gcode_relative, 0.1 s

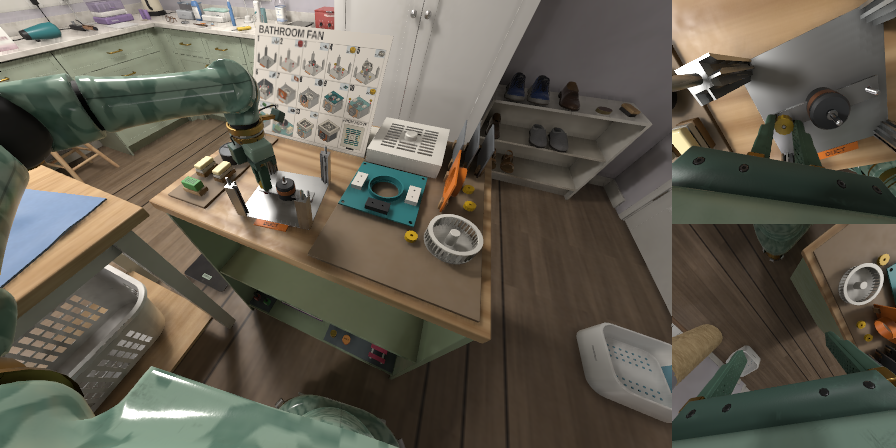R 418 -359 1114, 0 0 -100, 50 87 0, 110. L 560 300 898, 0 0 -100, -59 -81 0, 25. Base. Head 14 51. Camera 185 19 1263, 61 16 -78, 25 -97 0

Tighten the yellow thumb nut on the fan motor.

T2 G91 G1 X0.0 Y0.0 Z0.0 A0.1 B0.0 C-9.5 S22.5
